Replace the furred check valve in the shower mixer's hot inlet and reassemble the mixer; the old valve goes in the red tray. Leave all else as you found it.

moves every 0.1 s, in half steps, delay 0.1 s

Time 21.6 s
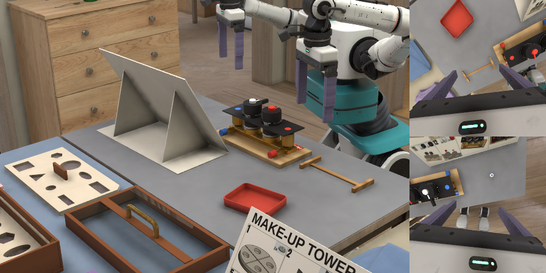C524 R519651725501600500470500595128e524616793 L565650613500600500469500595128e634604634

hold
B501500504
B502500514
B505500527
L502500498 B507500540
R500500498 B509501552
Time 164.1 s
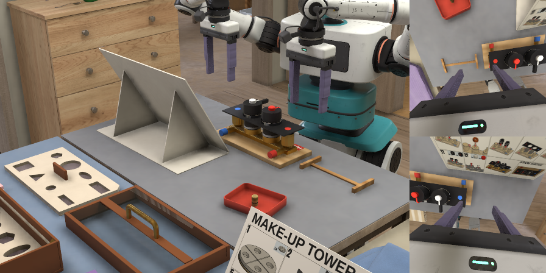C524 R510655705501600501438500579090e487610773 L565655635499600500438499578090e639598645

hold
hold
hold
hold
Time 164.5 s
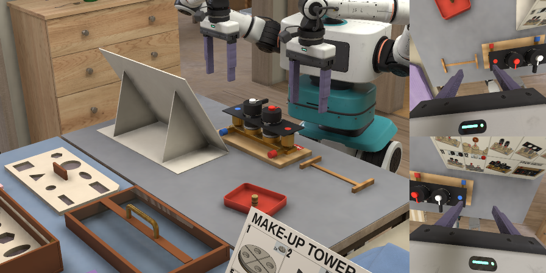C524 R510655705501600501438500579090e487610773 L565655635499600500438499578090e639598645

done
